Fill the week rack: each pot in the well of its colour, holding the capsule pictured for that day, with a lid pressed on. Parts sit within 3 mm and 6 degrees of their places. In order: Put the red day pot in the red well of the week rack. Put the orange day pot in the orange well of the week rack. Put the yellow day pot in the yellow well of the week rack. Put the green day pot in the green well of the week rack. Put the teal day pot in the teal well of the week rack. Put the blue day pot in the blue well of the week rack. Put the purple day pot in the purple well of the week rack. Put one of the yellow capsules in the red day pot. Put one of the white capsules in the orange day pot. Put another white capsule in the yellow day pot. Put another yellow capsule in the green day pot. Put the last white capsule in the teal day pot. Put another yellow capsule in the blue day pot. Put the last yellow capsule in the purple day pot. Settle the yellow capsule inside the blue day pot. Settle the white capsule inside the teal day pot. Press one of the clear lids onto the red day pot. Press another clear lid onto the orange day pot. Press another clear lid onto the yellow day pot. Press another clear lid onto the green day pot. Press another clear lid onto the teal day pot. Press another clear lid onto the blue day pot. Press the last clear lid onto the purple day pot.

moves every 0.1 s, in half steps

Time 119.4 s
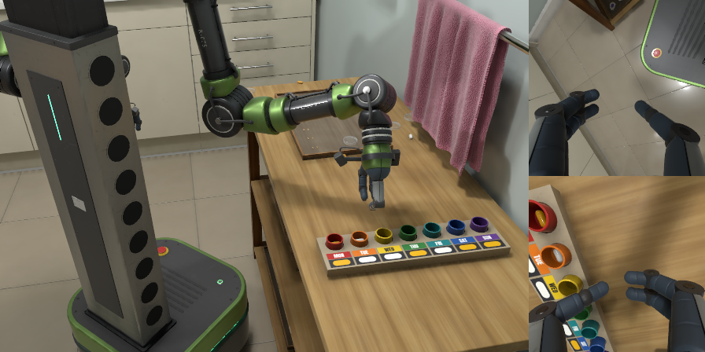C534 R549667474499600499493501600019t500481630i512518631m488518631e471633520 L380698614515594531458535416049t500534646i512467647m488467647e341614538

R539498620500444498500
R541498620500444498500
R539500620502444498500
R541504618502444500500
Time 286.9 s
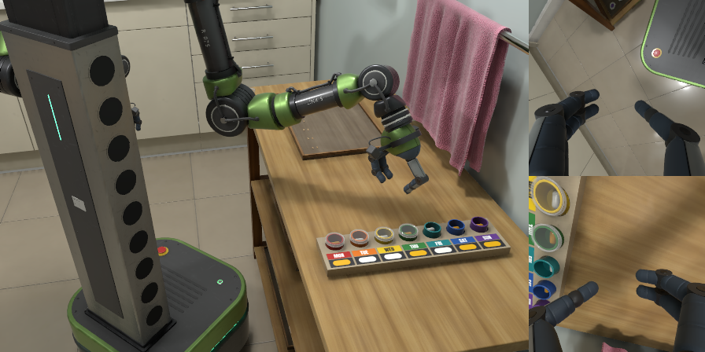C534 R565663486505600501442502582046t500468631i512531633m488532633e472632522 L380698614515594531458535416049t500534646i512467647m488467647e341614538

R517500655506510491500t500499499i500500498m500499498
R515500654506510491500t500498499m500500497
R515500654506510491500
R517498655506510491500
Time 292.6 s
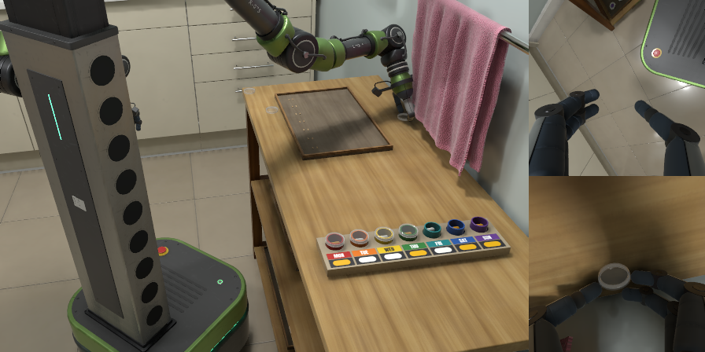C534 R598678596530595510492492599029t500473629i512525630m488513631e509610560 L380698614515594531458534416049t500534646i512467647m488467647e342614538

R443504515m500500499
R441504515t500500501i500499500m500501500
R443504515m500501500
R447504512
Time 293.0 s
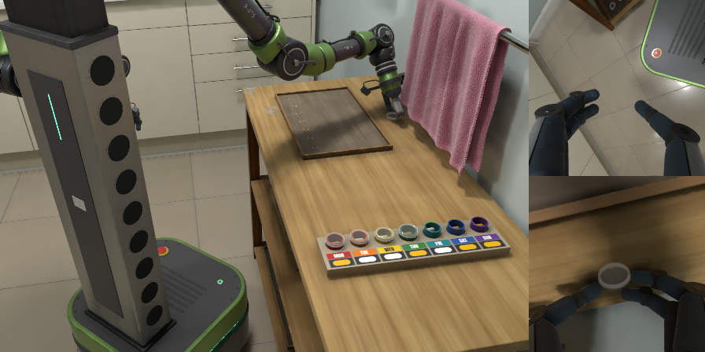C534 R589678599530595510492492599028t500473629i512525630m488512630e503615559 L380698614515594531458534416049t500534646i512467647m488467647e342614538

R454504511
R462504508
R473504506
R481504503t500500501
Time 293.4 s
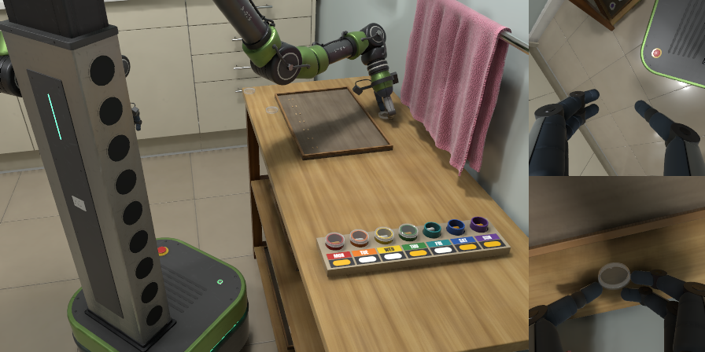C534 R584678600530595510492492599028t500474629i512525630m488512630e499618558 L380698614515594531458534416049t500534646i512467647m488467647e342614538

Rt500499500i500501500m500501500
Rt500497500i500503500m500503500
Rt500496500i500504500m500504500
Rt500494501i500505500m500505500
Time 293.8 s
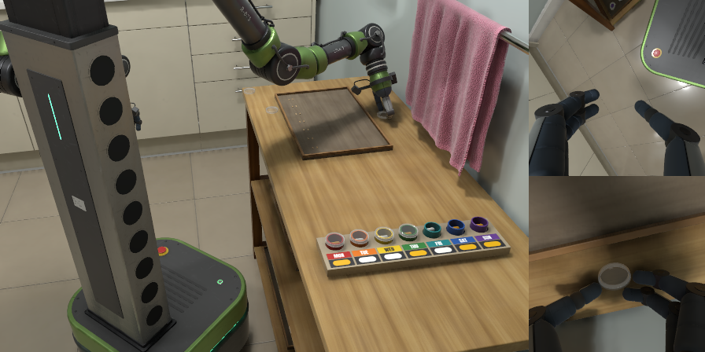C534 R584679600529595510492492599031t500473628i512527630m488514630e498618558 L380698614515594531458534416049t500534646i512467647m488467647e342614538

Rt500490506i500505501m500515500
Rt500489507i500502500m500516500
Rt500488507
Rt500487506m500506500
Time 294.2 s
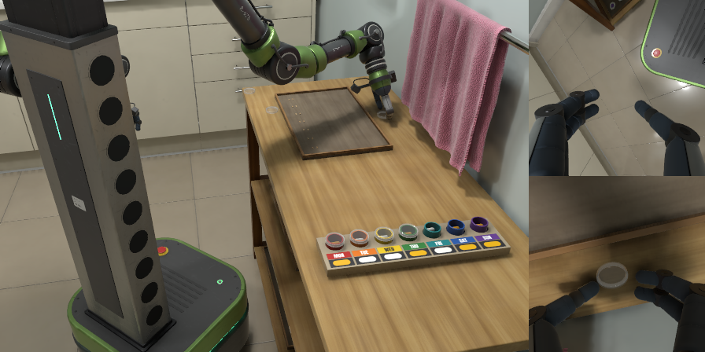C534 R583678601530595510492492599045t500469632i512531631m488530631e498618558 L379698614515594531458534416049t500534646i512467647m488467647e342614538

Rt500487505
Rt500487504
Rt500487504
R499510494
R499504492t500487503
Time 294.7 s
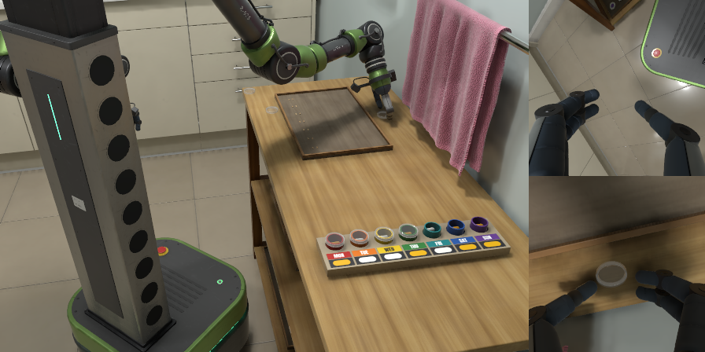C534 R583677601530595510492492599048t500466634i512531631m488531631e499618559 L379698614515594531458534416049t500534646i512467647m488467647e342614538

R497496491
R497490491502500502500t500498498i500499500m500499500
R497488495501500508500t500505495
R496484497497500516500t500508495
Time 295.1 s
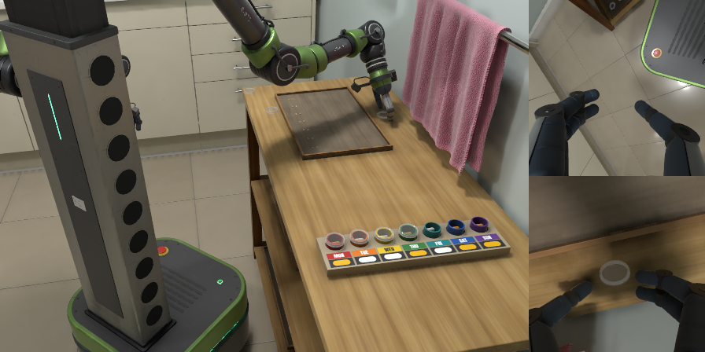C534 R583677600528595510492492599051t500462633i512530631m488530631e498618558 L380698614515594531458534416049t500534646i512467647m488467647e342614538

R496482499494500525500t500503500
R494482499491500531500t500501501
R494484499490500535500t500503499
R492484499490500535500t500501499
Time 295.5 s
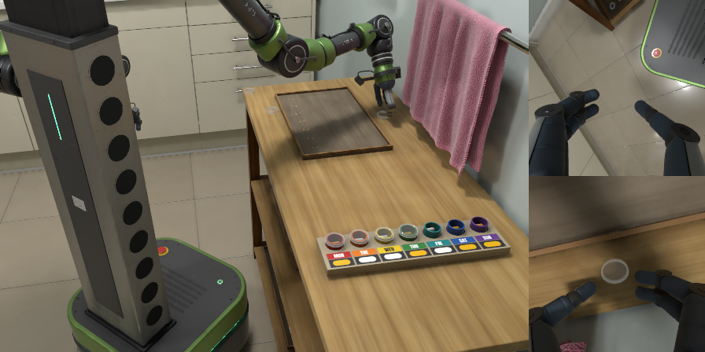C534 R582675600517598507493494600047t500465632i512530631m488530631e504613561 L380698614515594531458534416049t500534646i512467647m488467647e342614538

R492488499493500529500
R492490499494500523500
R494492499
hold
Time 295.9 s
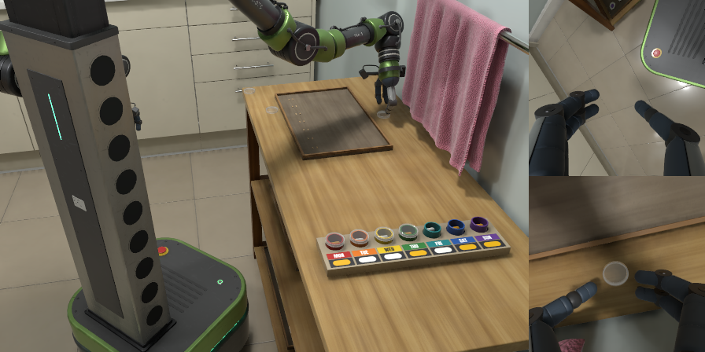C534 R581673600501600503494497600046t500467631i512530631m488530631e510607565 L380698614515594531458534416049t500534646i512467647m488467647e342614538

hold
hold
hold
R498514498
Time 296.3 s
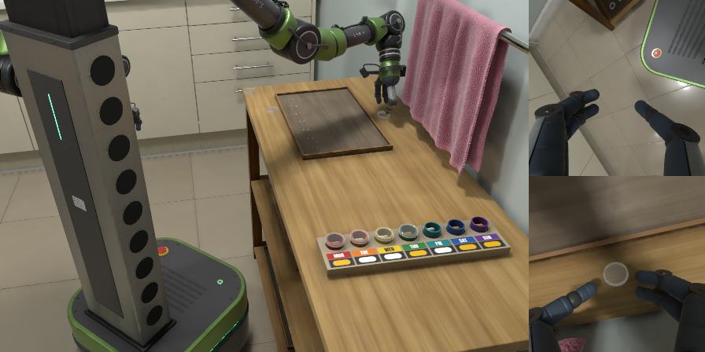C534 R581673600500600502493498600046t500467631i512530631m488530631e511607565 L380698614515594531458534416049t500534646i512467647m488467647e341614538

R496528497
R496538497
R496536497
R496528499
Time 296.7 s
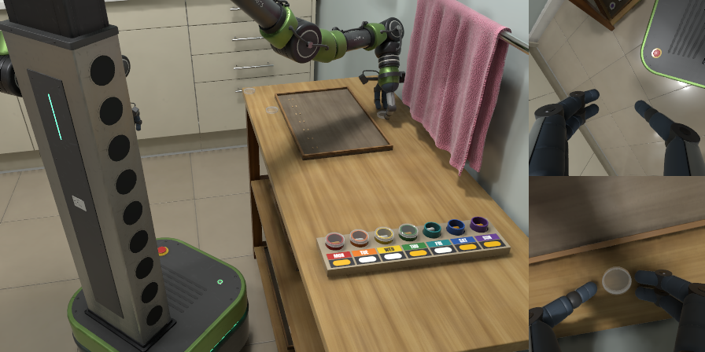C534 R581678600500600502494498600046t500467631i512530631m488530631e511606565 L380698614515594531458534416049t500534646i512467647m488467647e342614538

R496520499
R498512500
hold
Rt500501500i500499500m500499500
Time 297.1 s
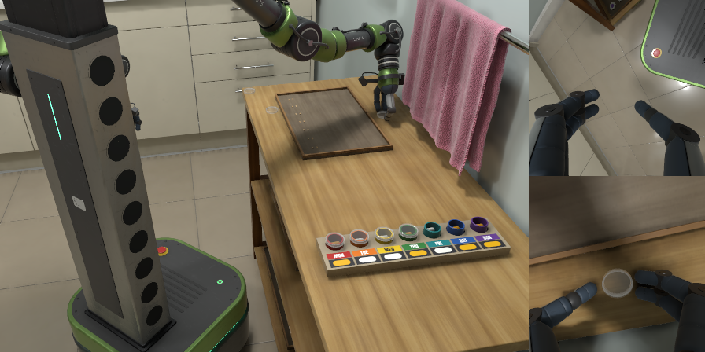C534 R581679600500600502494498600046t500467630i512530631m488530631e512605566 L379698614515594531458535416049t500534646i512467647m488467647e342614538

hold
hold
hold
hold
hold
Rt500501500
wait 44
R498504502
R498502502
R498500502
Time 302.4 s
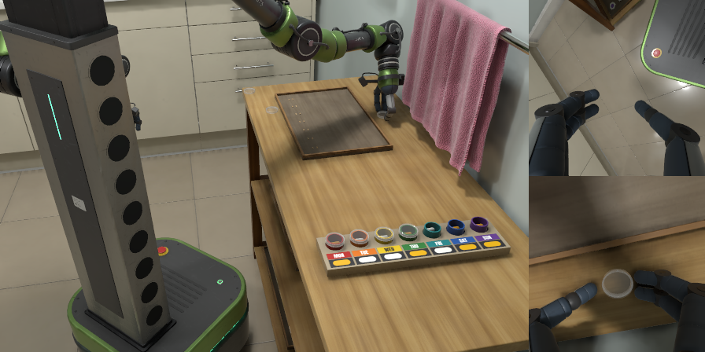C534 R581679600500600502494498600045t500467628i512529631m488529631e512605566 L380698614515594531458534416049t500534646i512467647m488467647e342614538

R498498500
R496494499
R496488497502500498500t500500501
R494478497503500496500
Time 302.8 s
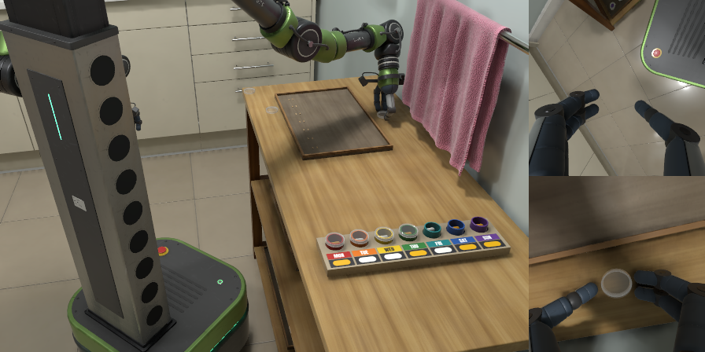C534 R581679600500600502493498600044t500468629i512529631m488529631e511606565 L380698614515594531458534416049t500534646i512467647m488467647e342614538

R493468495503498494500i500499500m500499500
R482458487506494491500t500503500i500497500m500497500
R466454474508492487500t500505500i500495500m500495500
R442454458509488481500t500505500i500495500m500495500
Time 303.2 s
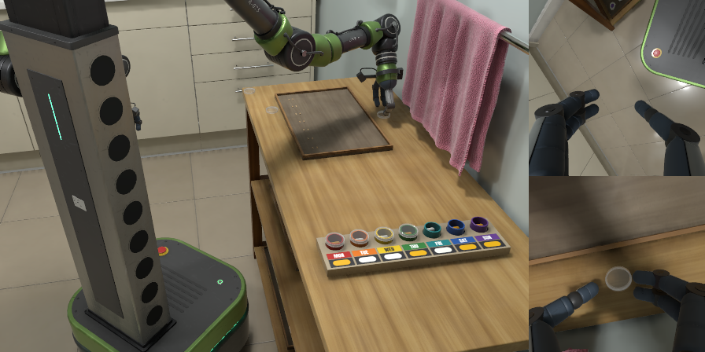C534 R579674598504600505491496600040t500470630i512527631m488527631e506612562 L380698614515594531458534416049t500534646i512467647m488467647e341614538

R421456440509484479500t500505500i500495500m500495500
R399460423510482477500t500505500i500495500m500495500
R389462411508480479500t500505500i500495500m500495500
R392466393503484484500t500505500i500495500m500495500
